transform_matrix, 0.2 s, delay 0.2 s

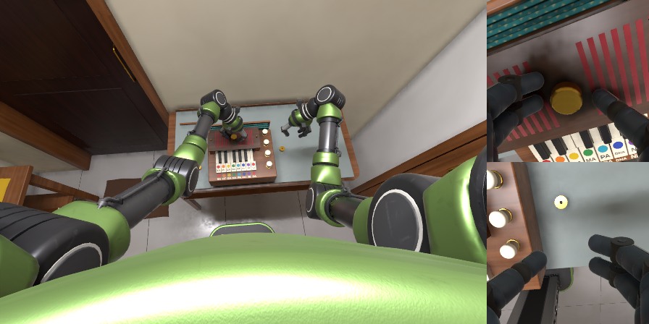R 521 -255 233, 1 0 -100, 0 -100 0, 37, tips 0 -28 145, 12 27 146, -12 27 147. L 562 2 160, -1 0 -100, -42 -91 1, 44, tips 0 31 145, 12 -30 147, -12 -30 146. Base. Camera 91 -5 1044, 36 -3 -93, -8 -100 0
right matrix: 1.000 0.004 0.006 0.521 0.004 -1.000 0.002 -0.255 0.006 -0.002 -1.000 0.233; gripper: 0.037; thumb: 0.000 -0.028 0.145; index: 0.012 0.027 0.146; middle: -0.012 0.027 0.147
left matrix: 0.906 -0.424 -0.006 0.562 -0.424 -0.906 -0.003 0.002 -0.004 0.005 -1.000 0.160; gripper: 0.044; thumb: 0.000 0.031 0.145; index: 0.012 -0.030 0.147; middle: -0.012 -0.030 0.146
base: 0.000 0.000 0.000

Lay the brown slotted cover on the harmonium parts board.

right index: 0.012 0.028 0.146; middle: -0.012 0.027 0.146
left matrix: 0.906 -0.424 -0.005 0.562 -0.424 -0.906 -0.003 0.002 -0.003 0.005 -1.000 0.160; gripper: 0.019; thumb: 0.000 0.019 0.145; index: 0.012 -0.018 0.147; middle: -0.012 -0.018 0.146
